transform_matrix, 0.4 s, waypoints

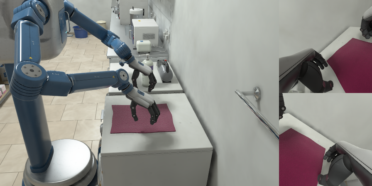R 630 -430 84, 2 -1 -100, 99 -14 2, 64, tips 21 24 176, 30 109 178, 5 109 178, -17 110 173, -39 113 155. L 653 -146 119, 2 0 -100, -99 14 -2, 60, tips 22 -26 177, 30 -107 178, 6 -107 178, -17 -108 173, -39 -111 155. Camera 511 -1548 828, 7 88 -47, 100 -8 0
right matrix: 0.137 0.990 0.020 0.630 0.991 -0.137 -0.007 -0.430 -0.004 0.021 -1.000 0.084; gripper: 0.064; thumb: 0.021 0.024 0.176; index: 0.030 0.109 0.178; middle: 0.005 0.109 0.178; ring: -0.017 0.110 0.173; little: -0.039 0.113 0.155
left matrix: -0.136 -0.991 0.017 0.653 -0.991 0.136 -0.003 -0.146 0.001 -0.017 -1.000 0.119; gripper: 0.060; thumb: 0.022 -0.026 0.177; index: 0.030 -0.107 0.178; middle: 0.006 -0.107 0.178; ring: -0.017 -0.108 0.173; little: -0.039 -0.111 0.155

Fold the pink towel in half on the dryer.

right matrix: 0.137 0.990 0.025 0.630 0.990 -0.137 -0.012 -0.431 -0.009 0.026 -1.000 0.084; thumb: 0.021 0.024 0.177; index: 0.030 0.108 0.178
left matrix: -0.136 -0.991 0.021 0.628 -0.991 0.136 -0.007 -0.181 0.004 -0.022 -1.000 0.082; thumb: 0.022 -0.025 0.177; middle: 0.006 -0.107 0.177; ring: -0.018 -0.109 0.173
